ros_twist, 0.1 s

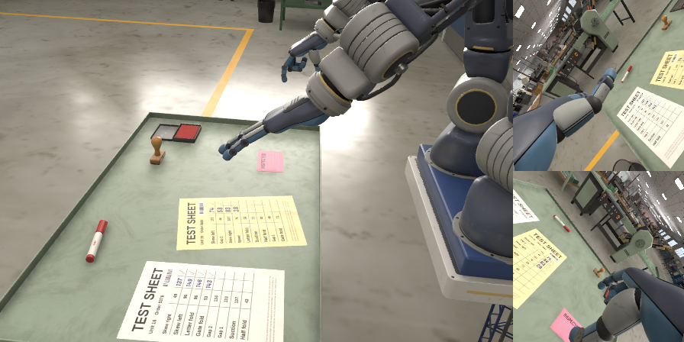R 580 -282 302, 0 0 -100, 100 5 0, 45, tips 13 -1 103, 13 78 103, 5 37 63, -9 34 55. L 590 248 354, 0 0 -100, -100 6 0, 54, tips 83 -58 57, 22 -119 84, 4 -129 86, -14 -119 85. Camera 574 872 695, 8 -86 -50, -99 -11 4

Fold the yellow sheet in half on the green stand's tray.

right_twist: {linear: {x: 0.139, y: 0.114, z: -0.134}, angular: {x: 0.00, y: 0.03, z: 0.57}}
right_gripper: {position: 0.031}
right_thumb: {thumb_x: 0.006, thumb_y: 0.040, thumb_z: -0.007}
right_index: {index_x: 0.000, index_y: -0.005, index_z: 0.027}
right_middle: {middle_x: 0.000, middle_y: 0.000, middle_z: 0.000}
right_ring: {ring_x: 0.000, ring_y: 0.000, ring_z: 0.000}
left_twist: {linear: {x: 0.069, y: -0.093, z: -0.172}, angular: {x: 0.00, y: 0.01, z: -0.64}}
left_gripper: {position: 0.055}
left_thumb: {thumb_x: 0.000, thumb_y: 0.000, thumb_z: 0.000}
left_index: {index_x: 0.000, index_y: 0.000, index_z: 0.000}
left_middle: {middle_x: 0.000, middle_y: 0.000, middle_z: 0.000}
left_ring: {ring_x: 0.000, ring_y: 0.000, ring_z: 0.000}
